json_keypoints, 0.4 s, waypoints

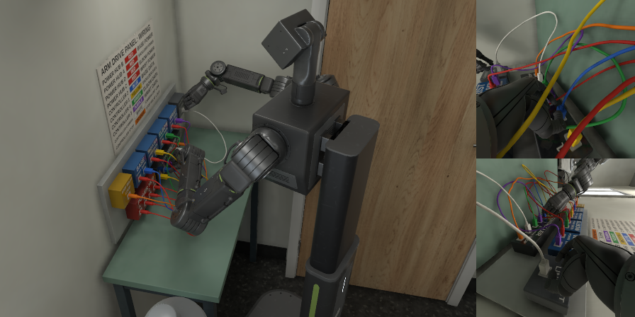R 673 -221 1066, 70 28 -66, -37 93 1, 9, tips 14 24 90, 14 55 91, 6 37 62, -8 34 55, -18 33 49. L 568 11 936, 65 35 -68, -36 92 12, 7, tips 15 -26 90, 15 -53 92, 5 -37 62, -8 -34 55, -18 -33 50. Base. Camera -384 962 1975, 45 -66 -60, -83 -56 0
{"right": {"points": [589.6, -255.1, 1145.2, 678.7, -234.7, 1066.1, 667.8, -207.3, 1066.3], "thumb": [14.4, 23.9, 90.2], "index": [14.5, 55.1, 91.5], "middle": [5.7, 36.9, 62.0], "ring": [-8.1, 34.2, 55.2], "little": [-18.3, 33.0, 49.4]}, "left": {"points": [489.6, -30.2, 1016.8, 562.9, 23.8, 937.4, 572.6, -0.9, 934.1], "thumb": [14.7, -25.6, 90.3], "index": [14.7, -53.1, 91.9], "middle": [5.3, -36.7, 62.5], "ring": [-8.5, -34.0, 55.3], "little": [-17.6, -33.0, 50.1]}, "base": [0.0, 0.0, 0.000]}

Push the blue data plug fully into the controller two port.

{"right": {"points": [589.3, -255.0, 1145.4, 678.3, -234.3, 1066.3, 667.6, -207.4, 1066.5], "thumb": [14.7, 24.0, 90.1], "index": [14.8, 54.6, 91.4], "middle": [5.7, 36.8, 61.7], "ring": [-8.2, 34.0, 55.2], "little": [-18.1, 33.1, 49.1]}, "left": {"points": [490.6, -27.4, 1006.2, 566.4, 21.4, 926.3, 573.2, 2.3, 923.8], "thumb": [14.8, -29.6, 90.3], "index": [15.3, -47.9, 91.9], "middle": [5.2, -37.1, 62.0], "ring": [-8.6, -34.1, 55.2], "little": [-17.6, -32.0, 50.1]}}
